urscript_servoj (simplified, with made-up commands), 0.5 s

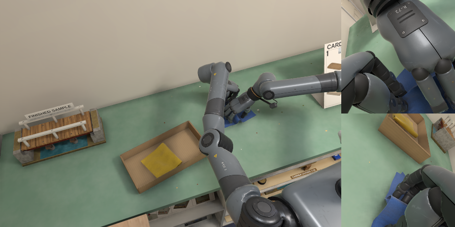R joints 80 59 -86 103 106 -38 -36, 581 -53 23, 12 0 -99, 11 99 2, 46, tips 17 15 124, 26 78 125, 6 78 125, -15 78 121. L joints 74 10 -38 42 85 -82 -60, 659 -58 51, -4 0 -100, 11 99 0, 0, tips 16 -35 125, 24 -50 125, 6 -52 126, -13 -48 121. Torso joints 610. Camera -50 464 1027, 60 -19 -77, -38 -92 -7
right: servoj([1.4011, 1.0357, -1.5038, 1.8021, 1.8568, -0.6554, -0.6228])
right: rq_move(133)
right: set_thumb([0.017, 0.015, 0.124])
right: set_index([0.026, 0.078, 0.125])
right: set_middle([0.006, 0.078, 0.125])
right: set_ring([-0.015, 0.078, 0.121])
left: servoj([1.2998, 0.1756, -0.6611, 0.7326, 1.4751, -1.4354, -1.0404])
left: rq_move(255)
left: set_thumb([0.016, -0.035, 0.125])
left: set_index([0.024, -0.050, 0.125])
left: set_middle([0.006, -0.052, 0.126])
left: set_ring([-0.013, -0.048, 0.121])
set_torso([0.610])

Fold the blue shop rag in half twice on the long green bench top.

right: servoj([1.3943, 1.0303, -1.5068, 1.7986, 1.8508, -0.6491, -0.6245])
left: servoj([1.3006, 0.1751, -0.6609, 0.7304, 1.4754, -1.4354, -1.0416])
left: set_thumb([0.019, -0.056, 0.118])
left: set_index([0.023, -0.039, 0.121])
left: set_middle([0.006, -0.044, 0.122])
